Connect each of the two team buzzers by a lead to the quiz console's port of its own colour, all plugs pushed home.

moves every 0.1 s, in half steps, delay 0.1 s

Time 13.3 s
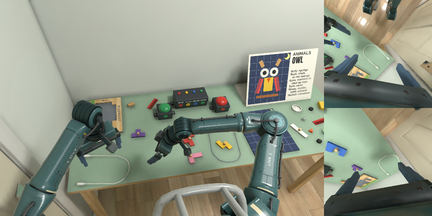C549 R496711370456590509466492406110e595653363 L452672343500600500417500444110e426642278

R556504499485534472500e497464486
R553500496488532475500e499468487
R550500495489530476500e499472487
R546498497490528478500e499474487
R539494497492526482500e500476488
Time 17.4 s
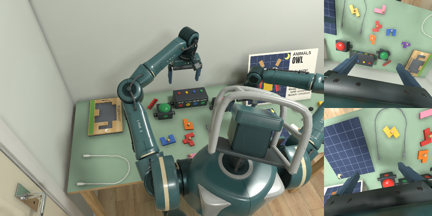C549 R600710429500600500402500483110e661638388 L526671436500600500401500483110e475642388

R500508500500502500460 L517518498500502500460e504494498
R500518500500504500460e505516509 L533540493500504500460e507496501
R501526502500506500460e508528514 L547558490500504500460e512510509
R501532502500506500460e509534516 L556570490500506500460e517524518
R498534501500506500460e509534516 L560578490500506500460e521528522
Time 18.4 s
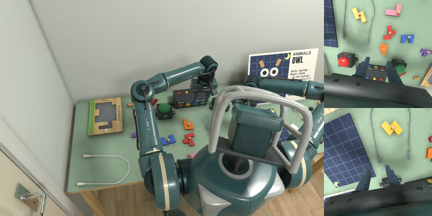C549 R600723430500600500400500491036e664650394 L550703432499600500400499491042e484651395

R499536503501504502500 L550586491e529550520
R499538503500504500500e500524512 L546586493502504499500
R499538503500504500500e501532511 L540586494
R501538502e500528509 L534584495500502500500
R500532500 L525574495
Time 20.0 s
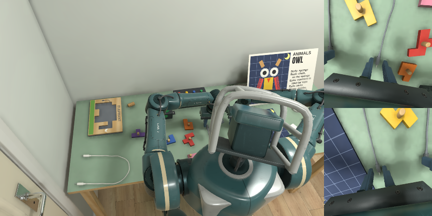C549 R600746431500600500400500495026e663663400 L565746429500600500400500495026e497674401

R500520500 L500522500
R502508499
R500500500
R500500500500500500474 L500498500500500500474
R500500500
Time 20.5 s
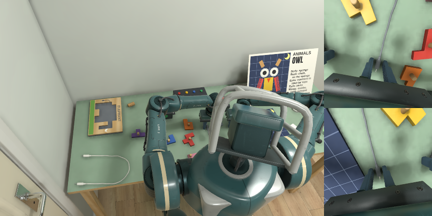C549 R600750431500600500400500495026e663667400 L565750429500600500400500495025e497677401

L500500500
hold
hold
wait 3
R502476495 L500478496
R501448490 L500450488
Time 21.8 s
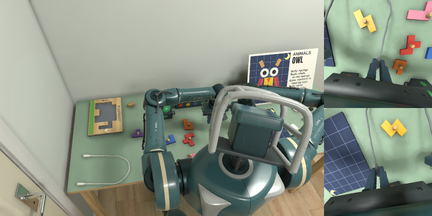C549 R600729426499600500400500494010e667660395 L565729424500600500400500494010e494666400

R498402488498496501500 L488402491500498500500
R491418505498496501500 L467418514500496500500
R483440523499496498500 L445440537498494501500
R478470539499496498500e468474520 L431470556
R480496547500496500500 L424496565500496500500
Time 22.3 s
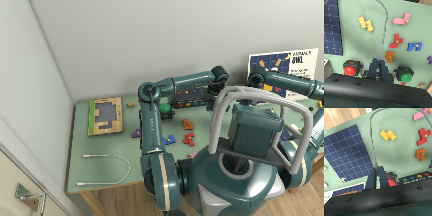C549 R598705426500600500400500491010e665652393 L558706426500600500400500491010e489655397

R481514552500496500500 L423514568500496500500
R480526550500496500500 L425526567500496500500
R482544546503496501500 L431544561501496502500
R485564540503494501500 L442564552501496502500
R490582528 L461582537502496499500e487536505
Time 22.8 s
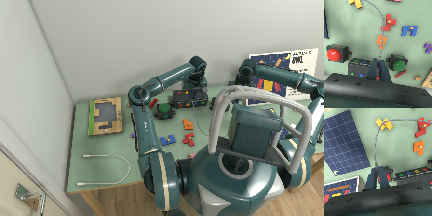C549 R593710439500600499401500487010e657652400 L539710444500600499401500487010e480660397

R494596515500496500500 L478594521502496499500
R498602505e493534516 L490600510501496502500
R499600503501498502500e492532514 L497600506
R498580508 L499580510500498500500
R497558515500498500500 L495558516
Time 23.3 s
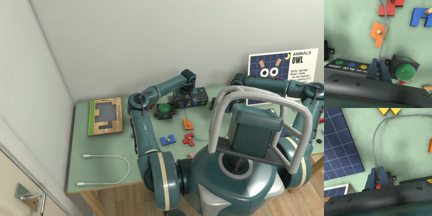C549 R592735443500600499401500483010e654661406 L533735450499600500401499484010e479672398

R497534520 L496532518
R496514518 L498514517
R497502511 L499502510
hold
L500498500
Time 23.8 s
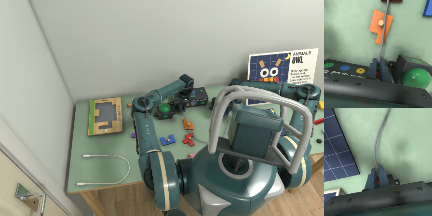C549 R591744448500600499402500483010e651665409 L532744454500600500401500483010e482677399

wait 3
L498500501
R501500502
R501498506 L497500504
R500498509 L498500508
R499500510 L499500510
R497500511 L499500510
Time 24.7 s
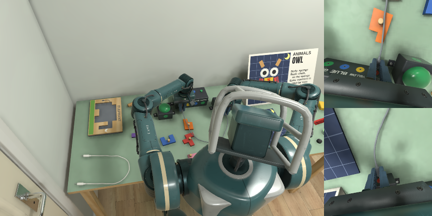C549 R591744449500600499402500482010e650665409 L531743455500600500401500483010e482677399

R496500509 L499500510
R497500511 L497500511
R498498513 L498498513
R498498513 L498498513
R496498514 L498498513
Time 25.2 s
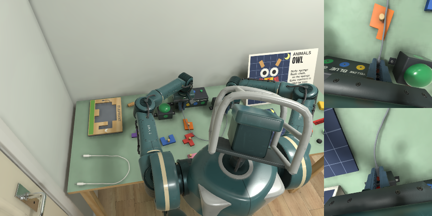C549 R591744451500600499402500482010e648666410 L531744457500600499401500483010e484678400

R497498515 L497498515
R496498518 L496498518
R495498521 L495500521
R495498521
hold
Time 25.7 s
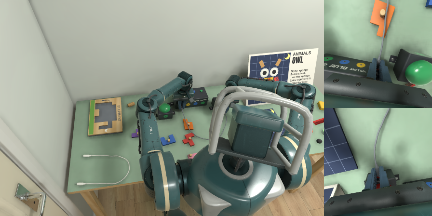C549 R590744453501600498402500482010e647666411 L531744459500600498401499483010e487678400

hold
R498498505 L498500505
R500500500 L500500500
R501498497 L501500497
R501498497503500501500
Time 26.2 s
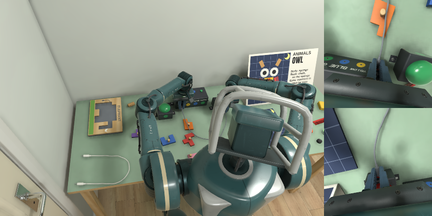C549 R590744453500600499402500483010e648666411 L531744459500600499401499483010e485678400

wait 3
R500500500
hold
L501498497
hold
R501500497500500500516 L501498497500500500516
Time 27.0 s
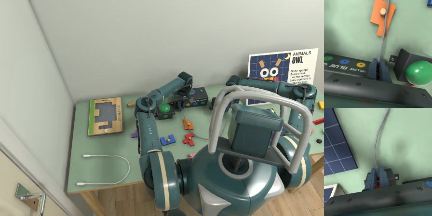C549 R590744453500600500402500482010e648666410 L531744459500600500401500483010e485678400

hold
hold
hold
R500490500 L499492498
R501468493 L501470493
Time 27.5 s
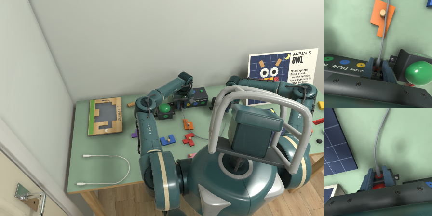C549 R590743453500600500402500482026e648666410 L531743458500600500401500483026e484677400

R497444495500498500500 L505444493500498500500
R489422513500494500500 L508420498500494500500
R476414536500488500500 L513414507500488500500
R465422556499482498500e443468517 L518426515500480500500
R456442570499476498500 L521444522499476498500
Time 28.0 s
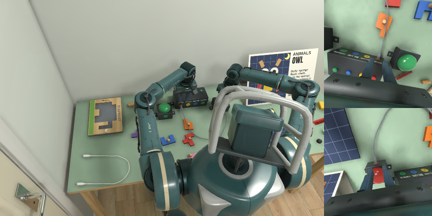C549 R587726457500600500403500476026e647661410 L533726458500600500403500477026e485670399

R447464582500472500500 L523466526500474500500
R448484584500472500500 L523482526500472500500
R451494582500474500500 L524494523500472500500
R457498572502476499500 L520498519500476500500
R468502550502482499500 L515500515500484500500
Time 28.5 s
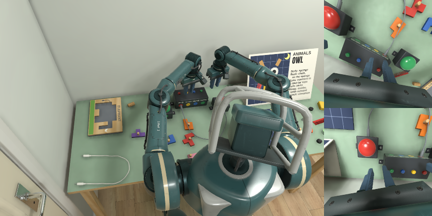C549 R574718478500600499412499453026e621662418 L539719465500600500412500453026e499667400

R481504531503490501500 L510500510500490500500
R493502516503496501500
hold
hold
hold
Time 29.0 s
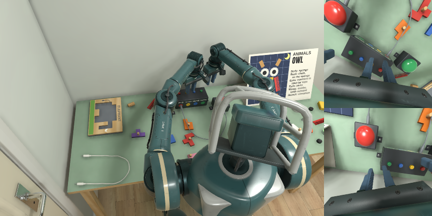C549 R571718484500600500415500447026e608665419 L541719466500600500415500447026e505668400

hold
hold
B500501503
B499502510
B498503520
B497505529
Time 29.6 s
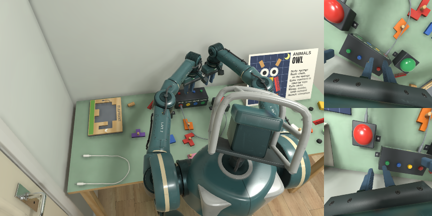C549 R567718484500600500416500446026e606665419 L538719466500600500416500446026e504668400

B496507538
B495509546
B494510554
B493511561
B492511566
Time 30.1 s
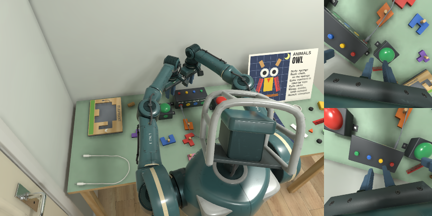C549 R536718480500600500426500432026e587665422 L510719457500600500426500432026e489668387

B491512571
R500500500 B490513575
B490514579
B491514580
B491514581
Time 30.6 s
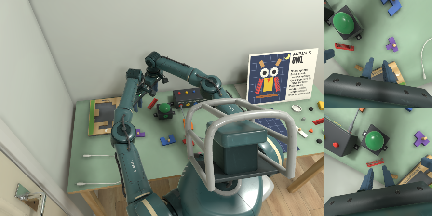C549 R486718461500600500448500414026e553665420 L468719432500600500448500415026e468668360

B490514581
B490514580
B491514577
B491513572
B492512568
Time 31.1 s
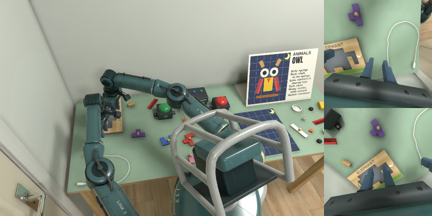C549 R442719427500600500476500403026e517665407 L433719393500600500476500403026e454668324

B493511563
B494510556
B494508549
B495507541
B496506532
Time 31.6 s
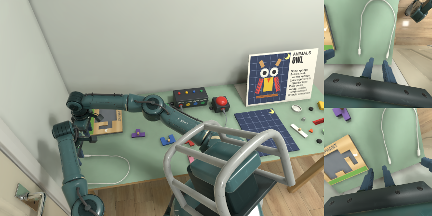C549 R417718394500600500498500400026e494665391 L416719360500600500497500400026e451668296

B497505523
B499503514
L500500500 B500501506
hold
hold
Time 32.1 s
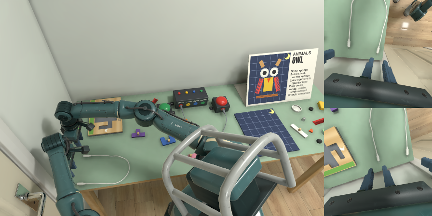C549 R411718384500600500504500400026e487665384 L412719350500600500503500400026e452668286

hold
hold
R500520500 L500520500
R500542500 L502542499
R502562499 L502562499
R501570497 L502568499
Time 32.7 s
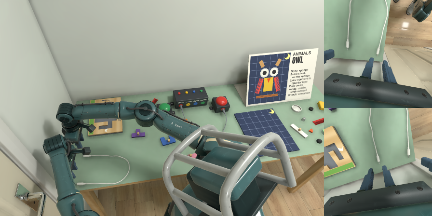C549 R411723384500600500504500400026e487667385 L412723350500600500503500400026e451670285

R501564497 L502562499
R501550497 L500550500
R500534500 L500534500
R500522500 L500522500
R497510499 L500512500
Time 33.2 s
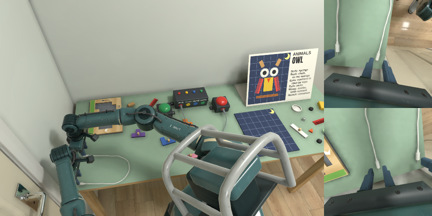C549 R412738384500600500504500400026e486675386 L413738349501600500503500400026e450677284

L500504500
R500500500
hold
R501504502 L500504500
R499526503 L500524500
R496548502 L499546498
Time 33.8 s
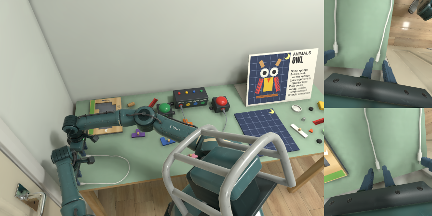C549 R411739384500600500504500400026e486676385 L413740349500600500503500400026e450678285

R497552499 L500550500
R500540500 L500538500
R501520502 L500520500
R500506500
hold
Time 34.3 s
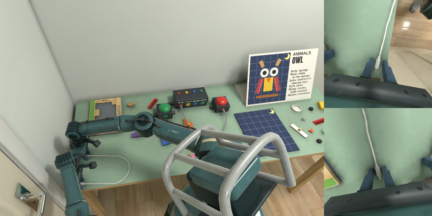C549 R411750384500600500504500400026e485682383 L413750349501600500503500400026e451684286

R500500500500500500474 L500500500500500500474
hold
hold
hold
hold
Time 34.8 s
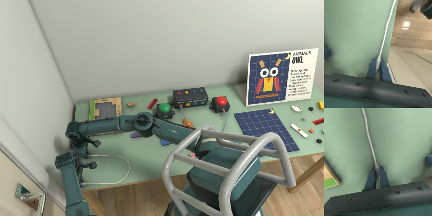C549 R411750384500600500504500400010e485682383 L413750349501600500503500400010e451684286

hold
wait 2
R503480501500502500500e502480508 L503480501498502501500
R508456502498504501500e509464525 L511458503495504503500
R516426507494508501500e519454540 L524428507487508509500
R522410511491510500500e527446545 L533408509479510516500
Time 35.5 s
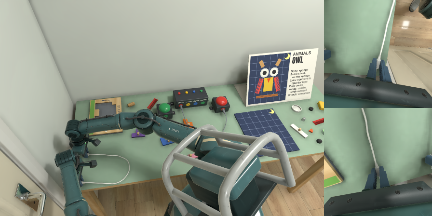C549 R412745384500600500502500400010e486678386 L414745350499600498502498400010e451681286

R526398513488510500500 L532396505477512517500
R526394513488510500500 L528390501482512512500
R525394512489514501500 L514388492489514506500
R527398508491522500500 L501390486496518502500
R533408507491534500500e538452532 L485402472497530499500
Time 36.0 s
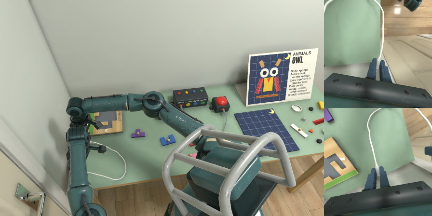C549 R418718387498600490492490401010e495665397 L421718350486598484492483402010e454664288

R541426507494546501500e546454538 L474420462496544500500
R542458509496552500500 L469454453494550501500
R537488509497550499500 L468482449494548501500
R527502508499538498500 L472498458496536500500
R519500506500524500500 L483502473500522500500
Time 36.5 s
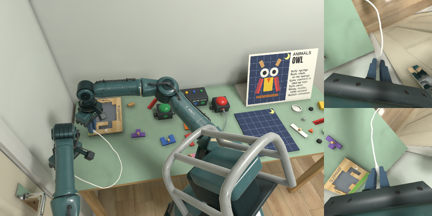C549 R428703389492599488453485413010e507656407 L414700340479597487456479413010e449654276

R511500503500512500500 L493502488500510500500
L498500496
hold
L500500500500500500500
hold
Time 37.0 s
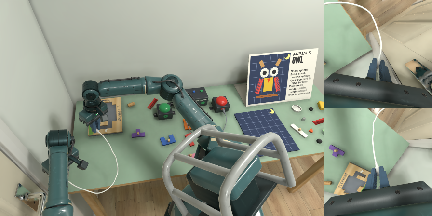C549 R431703390491599489443485419010e510655409 L412700336478597488447478418010e447654271

hold
hold
hold
B500499496
B499495487
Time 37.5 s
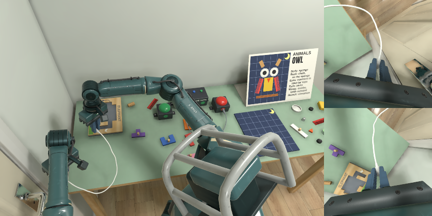C549 R431703390491599489443485419010e510655409 L412700336478597489447478418010e447654271

B497491476
B496487465
B495484454
B494481445
B492478437
